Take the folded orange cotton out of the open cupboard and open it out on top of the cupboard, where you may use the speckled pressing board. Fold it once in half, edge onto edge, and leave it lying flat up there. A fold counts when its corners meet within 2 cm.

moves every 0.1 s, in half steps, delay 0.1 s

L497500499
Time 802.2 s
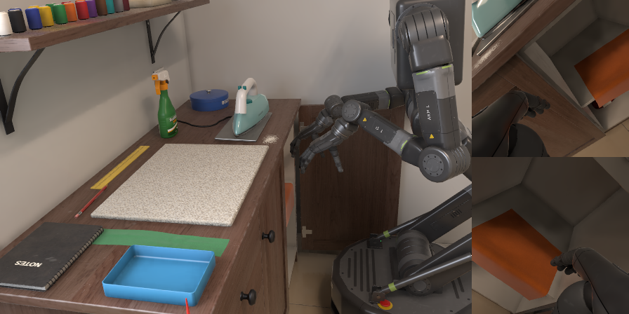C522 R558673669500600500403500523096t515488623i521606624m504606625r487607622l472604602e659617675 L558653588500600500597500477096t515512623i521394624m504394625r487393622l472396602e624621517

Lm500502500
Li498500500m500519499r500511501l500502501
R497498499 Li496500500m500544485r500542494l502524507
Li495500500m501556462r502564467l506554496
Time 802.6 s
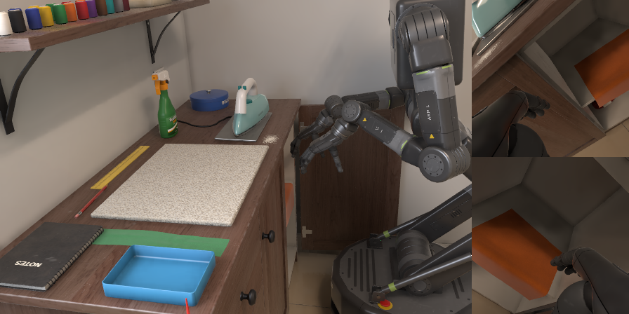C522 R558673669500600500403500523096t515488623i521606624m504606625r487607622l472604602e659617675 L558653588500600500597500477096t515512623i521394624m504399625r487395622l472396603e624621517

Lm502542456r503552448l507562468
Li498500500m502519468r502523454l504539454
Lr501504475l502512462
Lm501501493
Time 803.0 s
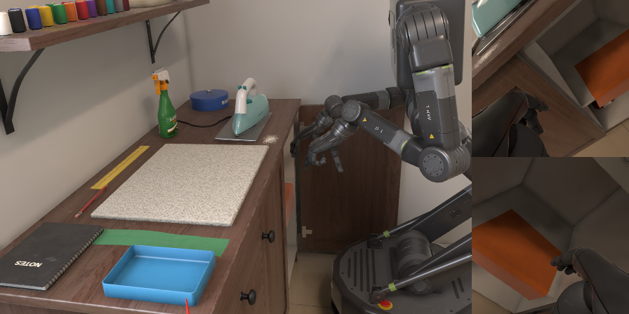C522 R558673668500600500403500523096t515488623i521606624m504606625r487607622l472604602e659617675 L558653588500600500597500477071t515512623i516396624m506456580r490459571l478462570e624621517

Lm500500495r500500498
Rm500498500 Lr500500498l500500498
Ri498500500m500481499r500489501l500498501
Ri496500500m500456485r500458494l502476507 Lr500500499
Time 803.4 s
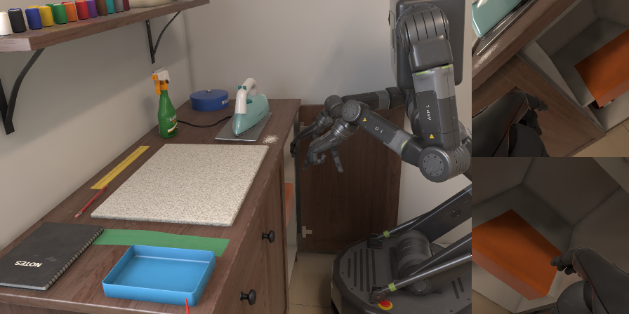C522 R558673668500600500403500523096t515488623i521606624m504606625r487607622l472604602e659617675 L558653588500600500597500477072t515512623i516395624m506456575r490460567l479461561e624621517

Ri495500500m502444462r502436467l506446496
Rm502458456r503448447l507438468
Ri498500500m502481468r502475456l504461454
Rl502488462
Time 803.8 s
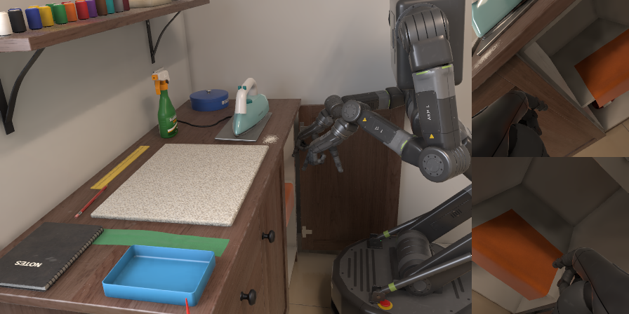C522 R558673668500600500403500523072t515488623i516604624m506546586r490540581l478542588e659617675 L558653588500600500597500477072t515512623i516395624m506456574r490460566l478461560e624621517

Rm500499493
Rm500500495r500501495l501501494
Rr500500498l500500498e502506484
Rr500500498e504514459
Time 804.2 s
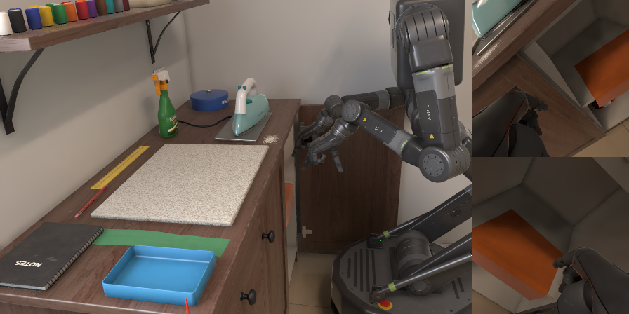C522 R558673668500600500403500523072t515488623i516605624m506544575r490540568l479539560e659617675 L558653588500600500597500477072t515512623i516395624m506456574r490460566l478461560e624621517

Rr500500498e505518437 L500498500
Rr500500498e502518427
Rr500501499e499516424
Rr500501499e497512440
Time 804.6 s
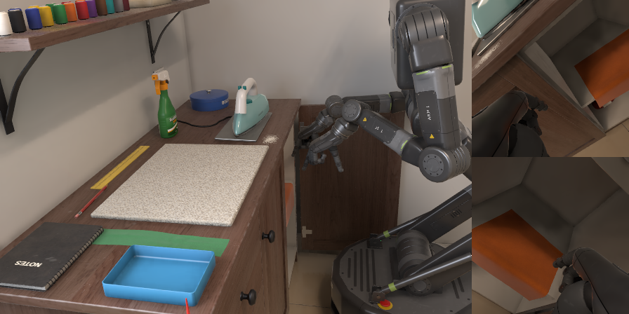C522 R558673668500600500403500523072t515488623i516605624m506544574r490539567l478539560e660620664 L558653588500600500597500477072t515512623i516395624m506456574r490460566l478461560e624621517

R498500501
hold
hold
hold
L497502499
